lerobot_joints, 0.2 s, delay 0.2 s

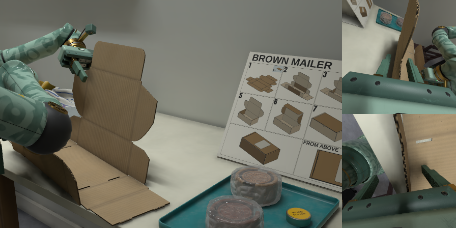R joints 68 -6 -84 94 102 -125 35, 345 104 796, -2 0 -100, 97 25 -2, 109. L joints 55 43 -29 88 140 -95 -18, 552 187 974, 6 -89 -44, -96 -18 23, 40. Torso joints 255. Base. Camera 220 -890 1196, 46 84 -28, 88 -47 0
{"right_j1.pos": 68.1, "right_j2.pos": -5.7, "right_j3.pos": -83.9, "right_j4.pos": 94.0, "right_j5.pos": 102.4, "right_j6.pos": -125.3, "right_j7.pos": 34.8, "right_grip.pos": 99, "left_j1.pos": 55.4, "left_j2.pos": 43.5, "left_j3.pos": -29.0, "left_j4.pos": 87.7, "left_j5.pos": 140.1, "left_j6.pos": -94.6, "left_j7.pos": -17.5, "left_grip.pos": 36, "t1.pos": 255.1, "forward.pos": 0.0, "left.pos": 0.0, "turn_left.pos": 0.0}

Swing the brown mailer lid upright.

{"right_j1.pos": 67.5, "right_j2.pos": -5.9, "right_j3.pos": -83.7, "right_j4.pos": 92.1, "right_j5.pos": 103.2, "right_j6.pos": -125.0, "right_j7.pos": 33.3, "right_grip.pos": 100, "left_j1.pos": 58.8, "left_j2.pos": 41.7, "left_j3.pos": -31.9, "left_j4.pos": 87.4, "left_j5.pos": 137.7, "left_j6.pos": -95.3, "left_j7.pos": -14.1, "left_grip.pos": 36, "t1.pos": 254.6, "forward.pos": 0.0, "left.pos": -0.1, "turn_left.pos": 0.0}
